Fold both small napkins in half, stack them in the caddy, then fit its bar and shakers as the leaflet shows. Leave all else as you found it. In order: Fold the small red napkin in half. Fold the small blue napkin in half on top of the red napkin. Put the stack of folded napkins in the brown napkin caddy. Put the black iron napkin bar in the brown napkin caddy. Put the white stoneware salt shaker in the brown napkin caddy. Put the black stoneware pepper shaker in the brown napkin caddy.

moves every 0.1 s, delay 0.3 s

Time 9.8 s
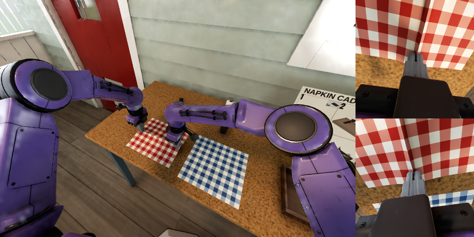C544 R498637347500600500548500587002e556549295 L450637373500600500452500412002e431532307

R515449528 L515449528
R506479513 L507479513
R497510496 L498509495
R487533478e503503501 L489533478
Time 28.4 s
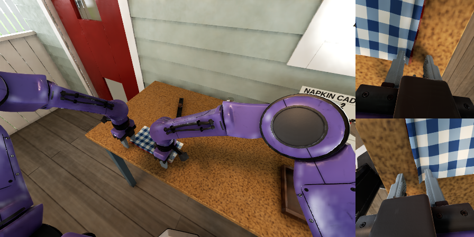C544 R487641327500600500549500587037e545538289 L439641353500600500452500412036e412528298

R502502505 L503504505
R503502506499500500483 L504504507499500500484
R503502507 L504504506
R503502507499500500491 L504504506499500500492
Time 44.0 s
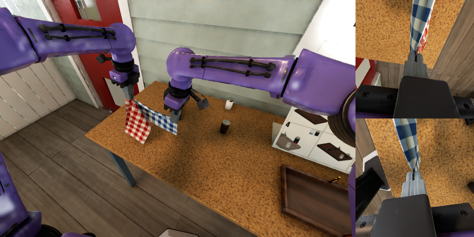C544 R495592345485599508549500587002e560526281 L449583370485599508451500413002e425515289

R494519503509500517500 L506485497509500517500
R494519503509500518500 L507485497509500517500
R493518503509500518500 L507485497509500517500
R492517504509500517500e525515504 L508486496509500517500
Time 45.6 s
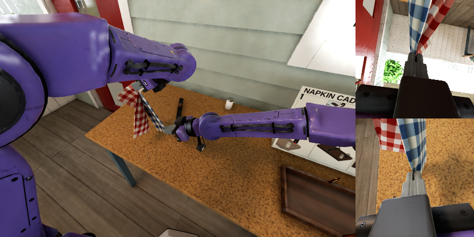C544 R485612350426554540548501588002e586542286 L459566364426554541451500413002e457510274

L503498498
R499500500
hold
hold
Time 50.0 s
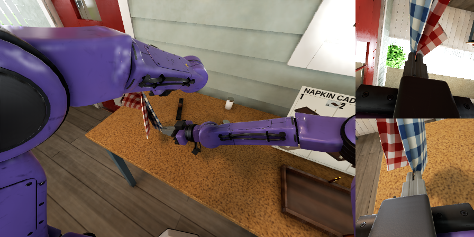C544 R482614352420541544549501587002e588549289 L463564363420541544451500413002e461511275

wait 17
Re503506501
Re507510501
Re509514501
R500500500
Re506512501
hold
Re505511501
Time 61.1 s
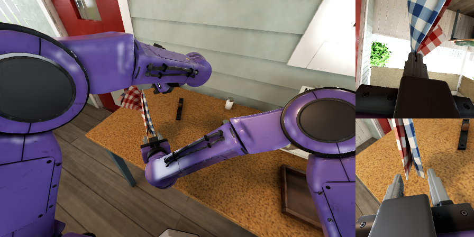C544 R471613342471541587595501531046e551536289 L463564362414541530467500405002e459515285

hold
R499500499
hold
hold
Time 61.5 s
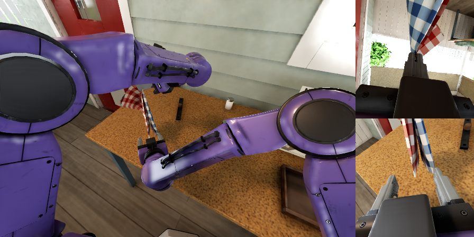C544 R469612341471541587595501531067e549536288 L463564362414541530467500405002e459515285

hold
hold
hold
hold
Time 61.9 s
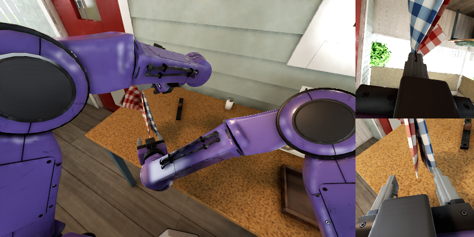C544 R469612341471541587595501531067e549536288 L463564362414541530467500405002e459515285

hold
hold
hold
hold
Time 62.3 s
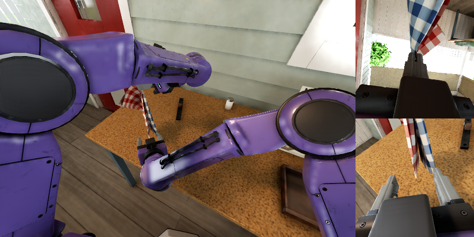C544 R469612341471541587595501531067e549536288 L463564362414541530467500405002e459515285

R505500502502498500509
R509500503504495501500
R513501505506493501500
R513501505506493502500
R508503509504495501500
R501505513
R495506517
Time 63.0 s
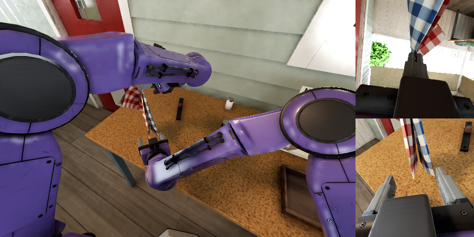C544 R471612341468538587594500535076e551536288 L463564362414541530467500405002e459515285

R493506516
R494504512
hold
hold
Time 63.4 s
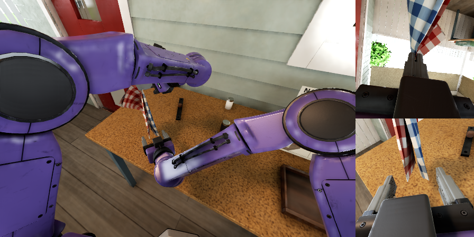C544 R472614345464535587592500539076e553538290 L463564362414541530467500405002e459515285

hold
hold
hold
hold
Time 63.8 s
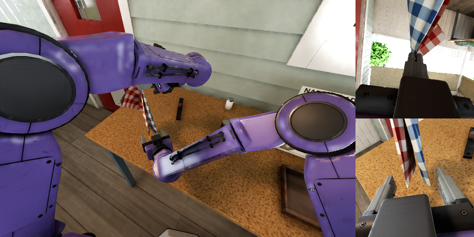C544 R471615348464535587592500539076e552540291 L463564362414541530467500405002e459515285

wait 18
R500500501500499500482
R500501501500499500463
hold
R500501501500500500500
hold
R500500501500500500481
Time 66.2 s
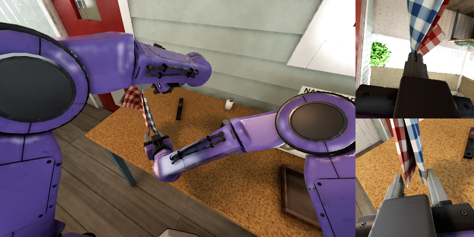C544 R471615348463535586592500539038e553540291 L463564362414541530467500405002e459515285

hold
R500500500500500500481
hold
hold
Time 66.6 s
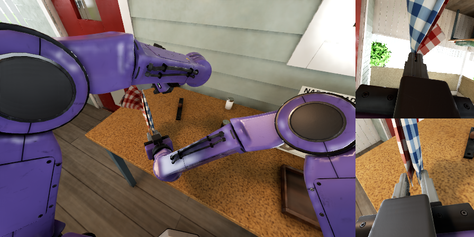C544 R471615348463535586592500539020e553540291 L463564362414541530467500405002e459515285

hold
hold
hold
hold
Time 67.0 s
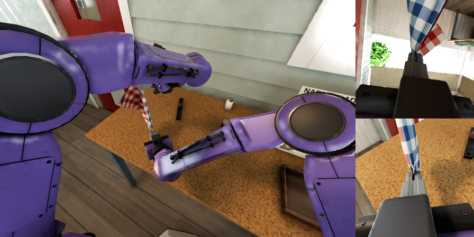C544 R471615348463535586592500539002e553540291 L463564362414541530467500405002e459515285

hold
hold
hold
hold
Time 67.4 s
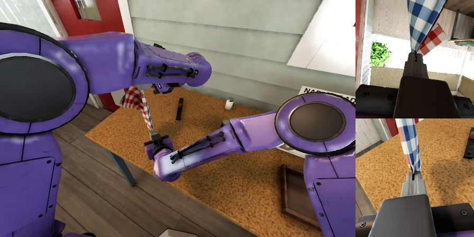C544 R471615348463535586592500539002e553540291 L463564362414541530467500405002e459515285

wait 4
R501500501500499500500
R502500501500497500500 L500499500500501500500
R504500502500494500500
R505500503500490499500 L501500500500503500500
R508499504499487499500 L501500500500503500500
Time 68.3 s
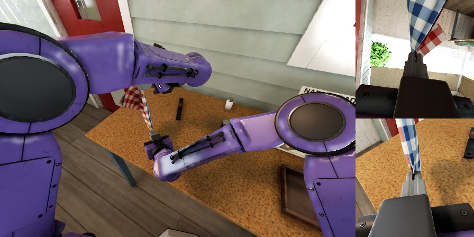C544 R471615348463535586592500539002e553540291 L463564362414541530467500405002e459515285

R509499504499485499500 L501500500500504500500
R510499503498483499500 L500500500500504500500
R511499503498482499500 L500500500500505500500
R511498503498482499500 L500500500500505500500
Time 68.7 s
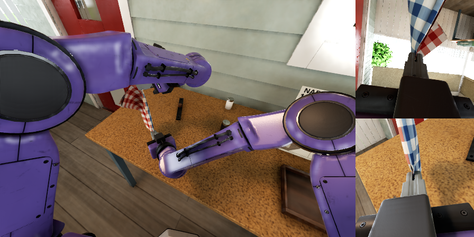C544 R472615349456535583588499547002e558540291 L463564362414541532465500406002e458515285

R511498503498482499500 L500499499500505500500
R511498503499482499500 L500500499500504500500e490497500
R511498503499482499500 L500500499500504500500
R511498503499482499500 L500500500500504500500
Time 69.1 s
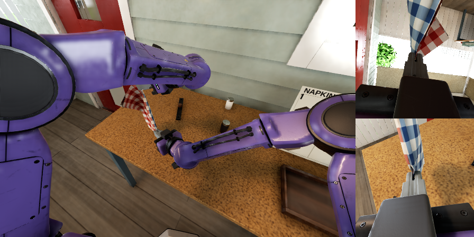C544 R475615350442537573578499562002e570542291 L463564363416541536461500408002e456514284

R510498503498483499500 L500500500500505500500
R509498502498484499500
R509498501498486499500 L500500500500504500500
R509497499498489498500 L499501500499503498500
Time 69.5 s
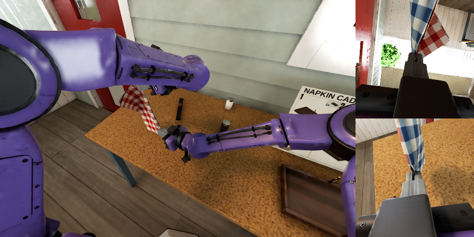C544 R478614351430539560565499576002e581547290 L463564362418541540456500410002e453513284

R511498498498492496500 L499502500498502496500
R513498495496495493500 L499505500497501493500
R516498492494497490500 L498508500495500490500
R519496489492499486500 L497512501493500486500
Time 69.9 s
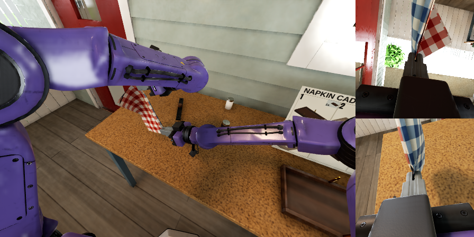C544 R481613352422541548552500585002e589553289 L463565362420541543452500412002e451512284

R523495487491499483500 L496514501491500483500
R524492487490500482500 L496515502490500482500
R525490486490500481500 L496515501490500481500
R523488487490500481500 L497515501490500481500
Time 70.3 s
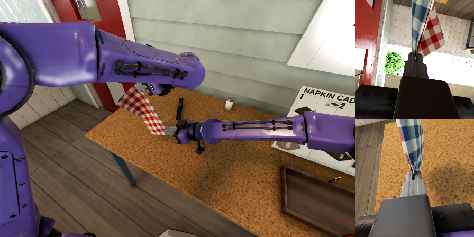C544 R486613349424550541548501588002e589545286 L462567363424550542452500412002e447512285

R522487488490500480500 L497515501490500481500e467508511
R520486489490500480500 L497516502490500481500
R519485490490501480500 L496516502490500481500
R518483491490501480500 L496516502490500481500
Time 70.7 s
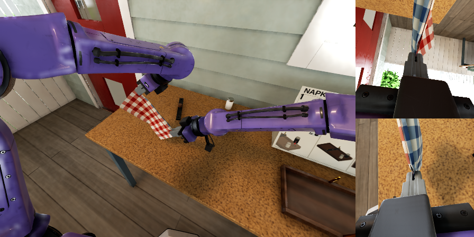C544 R493610345435567535548501588002e582529278 L461571363436568535452500412002e438513287

R517482492490501481500e465478479 L496516501490500481500
R514480493490500481500 L497515501490500482500
R511480494489500481500 L497515501490500482500
R509479495489500481500 L497515502490500481500
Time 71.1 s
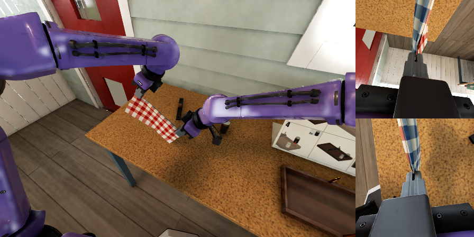C544 R500606342451583527548500588002e572518270 L461576364451583527452500412002e429516291

R507479495489500481500 L496515502490500481500
R506478496490500481500 L496516502490500481500
R504478497490499481500 L497516501491500482500
R502479499491499482500 L497515501491500483500
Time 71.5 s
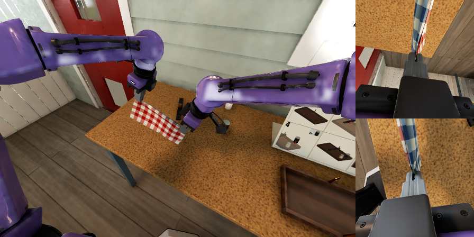C544 R504600339469593517549500587002e562513266 L460581364469593517452500412002e420520294

R501481500492500484500e477508509 L498513501492500484500
R500486500493500488500e486508510 L498509501494500488500
R500490500495500491500e493507510 L499507500496500491500
R501494500e497505507 L500503500
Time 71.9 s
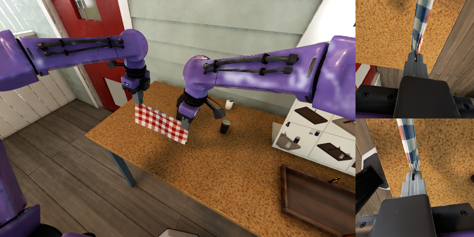C544 R505593338488599506548500588002e552513266 L459586364488599506452500412002e412525296

hold
hold
L500500500499500500500
hold
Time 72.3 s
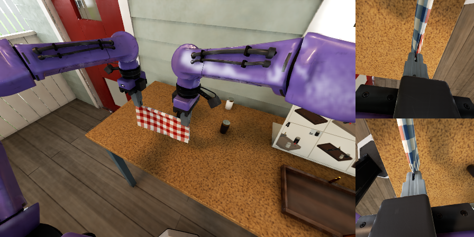C544 R505589338499600500548500587002e549516268 L458589365499600501452500412002e408529297

hold
hold
hold
hold
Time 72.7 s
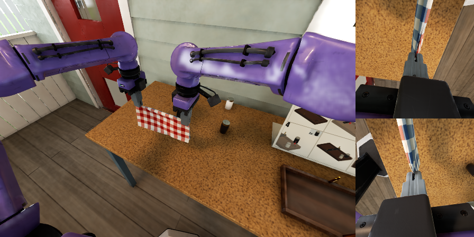C544 R505589339500600500548500588002e549516269 L458589365500600500452500412002e408529298

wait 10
B500500497
B500500488
B500500475
L502500500 B500500462
R502500500 B500500450
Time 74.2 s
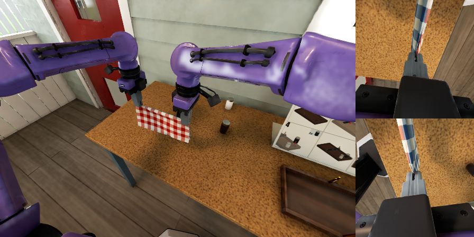C544 R505589339500600500548500588002e549516269 L458589365500600500452500412002e408529298

R502500500 L503500500 B500500440
R502500500 B500500431
L502499500 B500500425
B500500420
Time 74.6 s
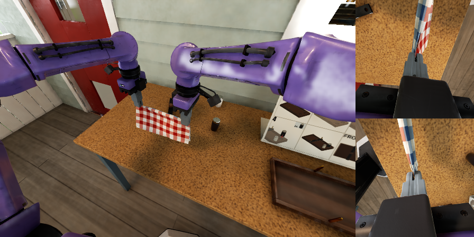C544 R505589339500600500548500588002e549516269 L458589365500600500452500412002e408529298

R501500499 B500500417
R501500499 L501500500 B500500415
B500500417
B500500420
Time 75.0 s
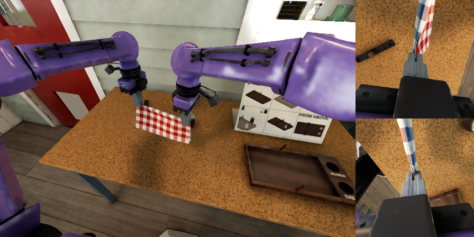C544 R506589339500600500548500588002e549516269 L459589365500600500452500412002e409529298

B500500426
B500500433
B500500443
B500500453
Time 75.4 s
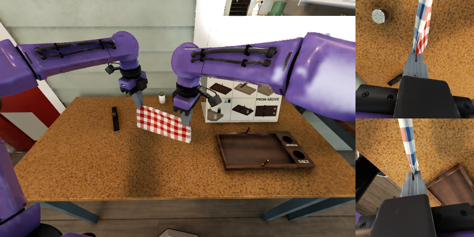C544 R506589338500600500548500588002e549516269 L459589365500600500452500412002e409529298

L498500499 B500500465
R498500500 B500500477
hold
R497500500 L497500500
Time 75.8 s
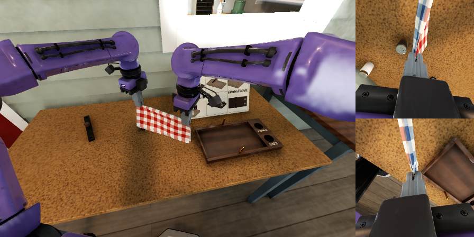C544 R506589338500600500548500588002e549516269 L459589365500600500452500412002e408529298

L498500500
hold
hold
hold
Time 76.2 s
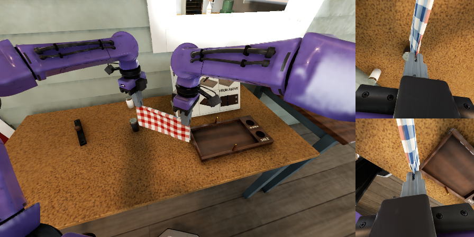C544 R505589339500600500548500588002e549516269 L458589365500600500452500412002e408529298

hold
hold
hold
hold
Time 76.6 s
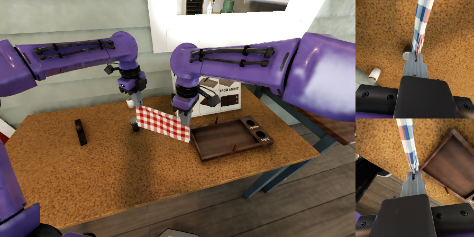C544 R505589339500600500548500588002e549516269 L458589365500600500452500412002e408529298

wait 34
R502500501 L501500500
R511501505501498500500 L509500500501498500500
R522502511503495500500 L519501501503495499500
R538504519505491500500 L532501501505491499500
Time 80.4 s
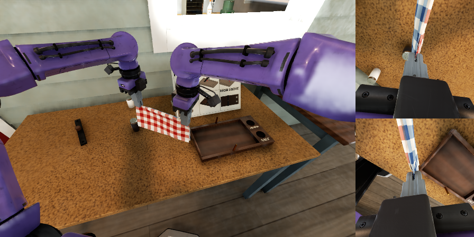C544 R505589339500600500548500588002e549516269 L458589365500600500452500412002e408529298

R550506525507487499500 L542501502507488499500
R558506531509485499500 L548501503509485499500
R562507533509483499500 L552501503509484499500
R563506535510483499500 L553501502510483499500
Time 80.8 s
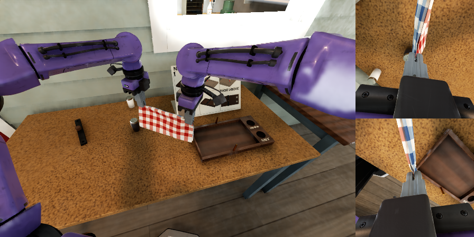C544 R511589341500600502545498590002e552516269 L463589365500600502456502410002e411528298

R563505535510483499500 L554501501509483499500e539490502
R563505534510483498500 L555502501510482498500
R562504534510483498500 L556504501509482498500
R561504534509482498500 L557505501510482498500
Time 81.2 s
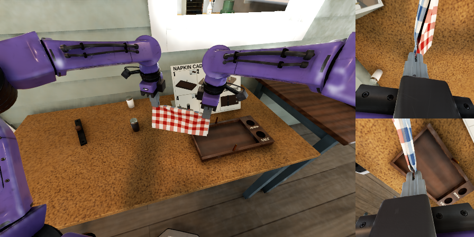C544 R529591351500599511528490595002e563517271 L478590366500599511471511405002e421524299

R560502535510482499500 L557506500509483499500
R559502536510482499500 L558506500510483499500
R558501536510483499500 L558506500510483499500
R554500534510484498500 L558506500510483498500
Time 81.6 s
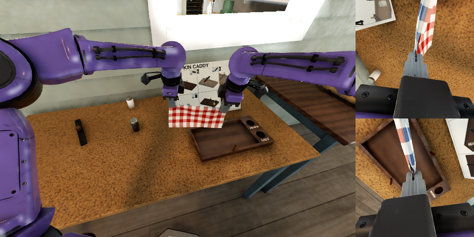C544 R548593361498598521510480597002e575520272 L495591366498598521490520403002e435522299

R550499531509484498500 L556506500509484498500e554514495
R542499526508486499500 L548505500508486498500e546516497
R534500520506489499500 L538504500506489499500
R522501512504493499500 L524502501
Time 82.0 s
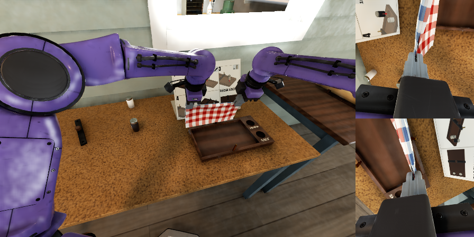C544 R566593372494595529491470595002e586527275 L513592366494595530509531405002e453522297

R511500506
hold
hold
hold
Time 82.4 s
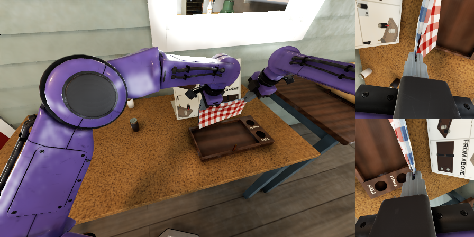C544 R578593379491593535478464591002e592533277 L526594366491593536522537410002e466527296

hold
hold
hold
hold
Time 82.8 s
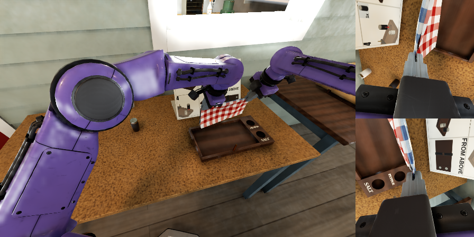C544 R579593380491593536477463590002e593534277 L528594366491593536522537410002e467527296

hold
hold
hold
hold
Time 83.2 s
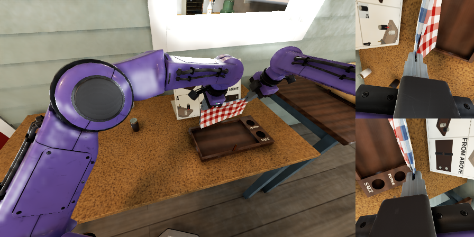C544 R579593380491593536477463590002e592534277 L527594366491593536522537410002e467527296

hold
hold
hold
hold
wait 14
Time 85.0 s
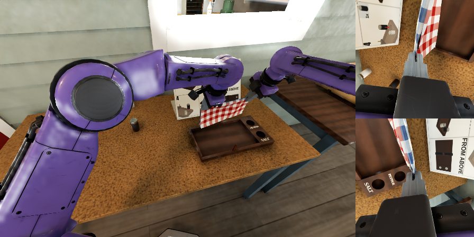C544 R579593380491593536477463590002e592534277 L527594366491593536522537410002e467527296

hold
hold
hold
hold
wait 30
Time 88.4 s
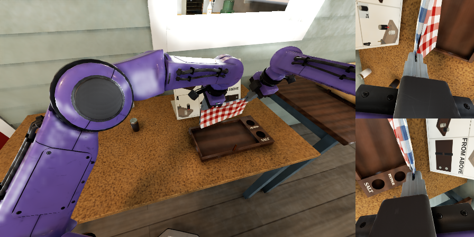C544 R579593380491593536477463590002e592534277 L527594366491593536522537410002e467527296

hold
hold
hold
hold
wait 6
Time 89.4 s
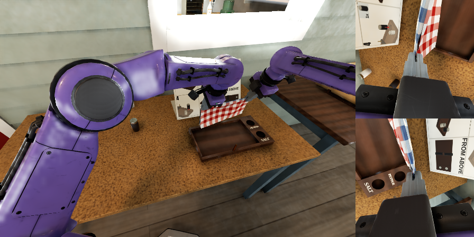C544 R579593380491593536477463590002e592534277 L527594366491593536522537410002e467527296

hold
hold
hold
hold
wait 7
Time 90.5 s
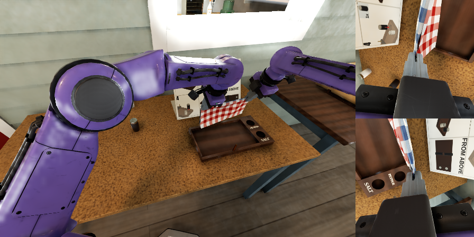C544 R579593380491593536477463590002e592534277 L527594366491593536522537410002e467527296

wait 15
R500510500500501501500 L500509502
R501520500501502501500 L500519505501502500500
R501532500501505500500 L499531509501504500500
R501537500500506500500 L499538514501506500500
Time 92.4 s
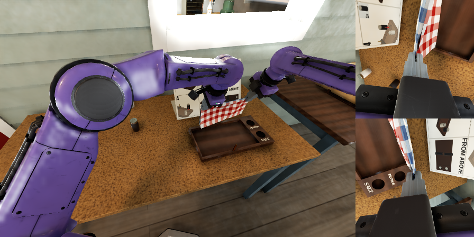C544 R579593380491593536477463590002e592534277 L527594366491593536522537410002e467527296

R500536501500508499500 L497537517500508499500
R499532501500509500500 L496533518500509499500
R499525501501508499500 L496524517500508499500
R500518500500506500500 L497517512501506499500
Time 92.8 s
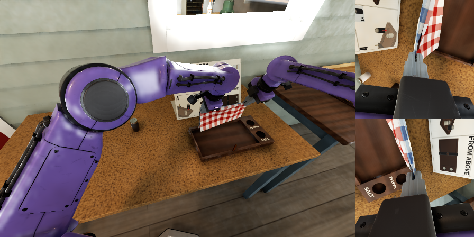C544 R579601380492593537481462591002e593535277 L527601368492593537519538409002e467530298

R501512500501502500500 L499512504
R501508498501499500500 L502508495501499500500
R502507494501494501500 L505506483501494501500
R503507489501491502500 L507503472501491502500e510493489
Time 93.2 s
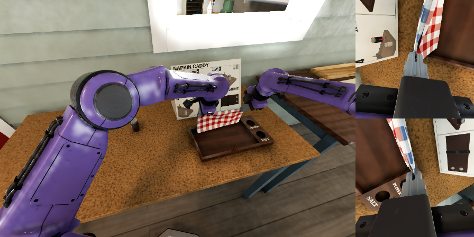C544 R579610380496593537488462592002e591536279 L527610373496593537512537408002e467534302

R506508482501491504500 L509503464501490504500e508493489
R508511476502492504500 L510503460502492504500e504494493
R509517470503494503500e530501476 L509513458502494504500e502497497
R509525466 L509523459503496502500e502499498
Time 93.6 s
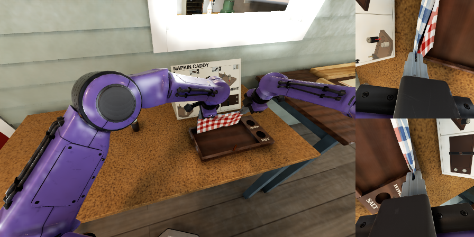C544 R580613379494592538485462591002e594537278 L527613370494592538515538409002e469533300

R508532464504498500500 L508534461504498500500e502505503
R508538465504499500500 L509542464504499499500e502512508
R509540467504499499500 L509546467504500499500e503519512
R508541471504499499500 L509545470504500499500e504523514
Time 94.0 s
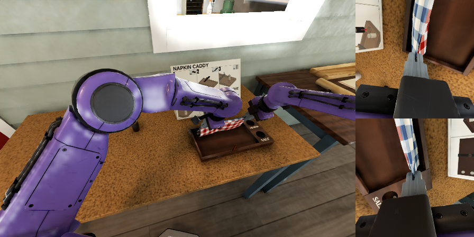C544 R582617371488591540480459589002e602537272 L530616358487591539520541411002e469532299

R506537476503500499500 L507540476e504524514
R504531482 L505532481503500499500e502521512
R502519488502500500500 L502521488e501515509
R500510494501500500500 Le500508505
